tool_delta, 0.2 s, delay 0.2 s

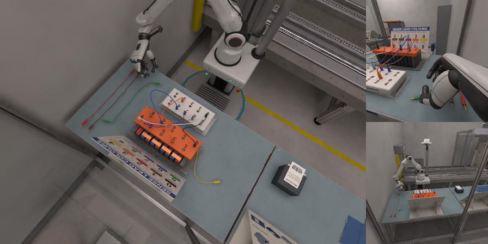R -132 1029 672, 38 76 -53, -60 -23 -76, 13, tips 25 42 154, 25 91 157, 9 62 105, -14 57 94, -30 55 85. Base. Camera 1113, 5 94 35, 100 -5 0

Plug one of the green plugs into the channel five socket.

R500467519540494484499t500500500i500500500m500501500r500500499l500500500
